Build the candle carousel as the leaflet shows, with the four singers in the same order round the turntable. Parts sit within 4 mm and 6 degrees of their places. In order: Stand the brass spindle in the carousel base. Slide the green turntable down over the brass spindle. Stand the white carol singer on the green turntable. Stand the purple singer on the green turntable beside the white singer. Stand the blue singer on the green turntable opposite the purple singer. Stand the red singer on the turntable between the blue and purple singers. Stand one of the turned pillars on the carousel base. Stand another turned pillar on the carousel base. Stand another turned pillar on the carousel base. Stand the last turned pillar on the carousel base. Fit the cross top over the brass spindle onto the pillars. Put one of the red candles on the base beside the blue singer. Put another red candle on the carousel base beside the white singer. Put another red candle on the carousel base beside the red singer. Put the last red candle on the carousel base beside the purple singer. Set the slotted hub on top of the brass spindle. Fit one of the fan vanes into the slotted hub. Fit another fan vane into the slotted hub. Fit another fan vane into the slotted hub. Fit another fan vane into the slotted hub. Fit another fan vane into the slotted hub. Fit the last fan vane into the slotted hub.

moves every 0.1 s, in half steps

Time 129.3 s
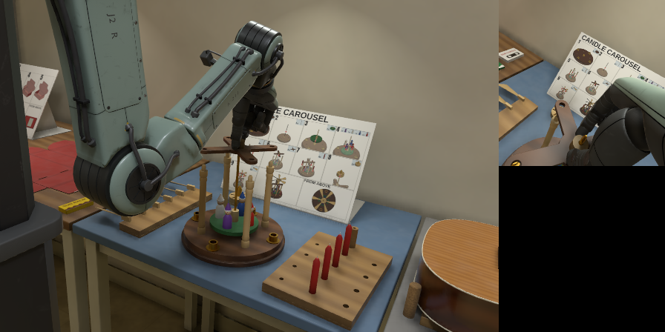C519 R501566479479597509534499594007t520538648i521575650m508554576r487552567e462554385

R499510498
R499512498
R500512500
R500510500
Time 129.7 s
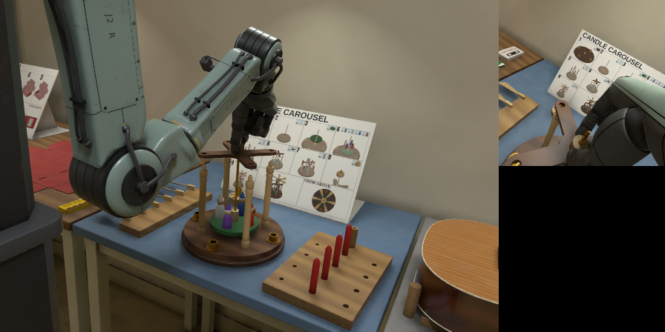C519 R501569479479597509534499594007t520538648i521575650m508554576r487552567e461554384

R500510500
R501510502
R501508502
hold
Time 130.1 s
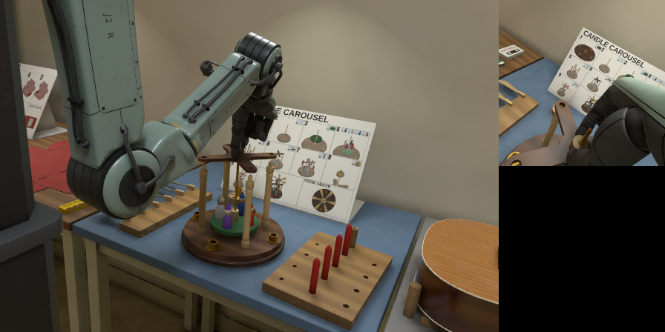C519 R501571479479597509534499594007t520538648i521575650m508554576r487552567e461554383

hold
hold
R500502500
R499508498
R499510498
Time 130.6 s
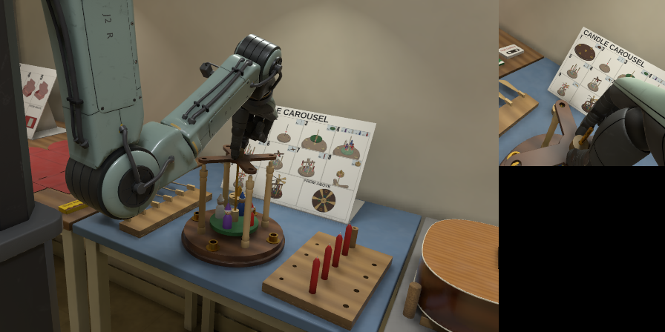C519 R501572479479597509534499594007t520538648i521575650m508554576r487552567e460554383

R502510499
R502510499
R500510500
R500510500
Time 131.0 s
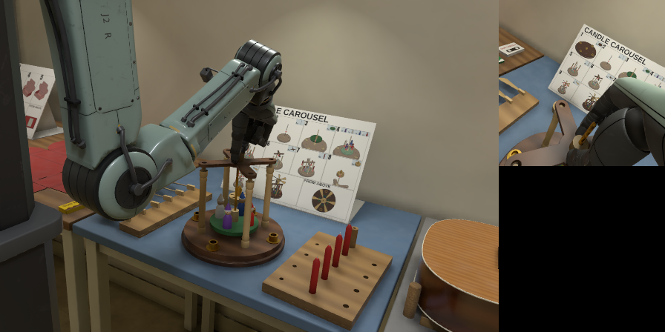C519 R501574479479597509534499594007t520538648i521575650m508554576r487552567e460554382

R500510500
R500510500
R500510500
R500506500
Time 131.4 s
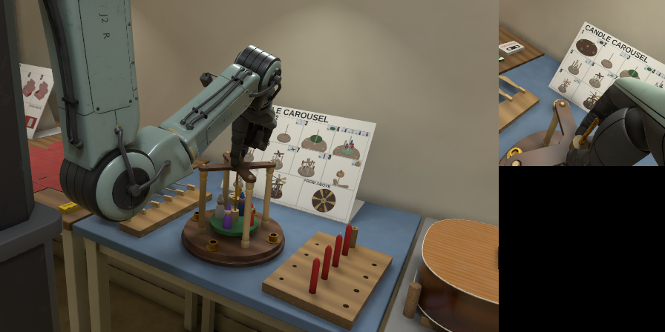C519 R501576479479597509534499594007t520538648i521575650m508554576r487552567e459554381

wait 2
Rt500505499i500494499
R500498500t500499500i500499500
Ri500501500
hold
Rt501500500i500501500
Rt500499500i500501500
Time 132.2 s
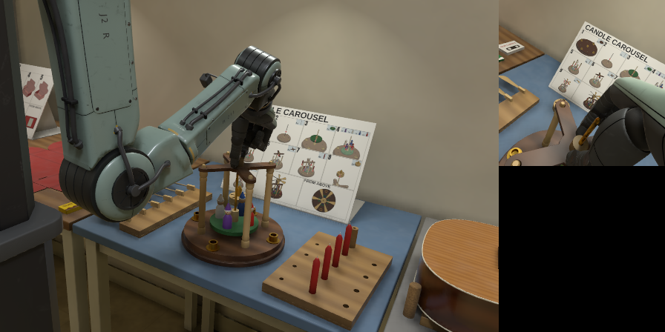C519 R501576479479597509534499594010t520536648i521577650m508554576r487552567e459554381

Rt500495500i499505500m500500501r500500501
R502498499t500492500i499508500m500499506r500498505
R509488496t499493500i499506500m500500507r500499506
R520476494m500500507r500499506
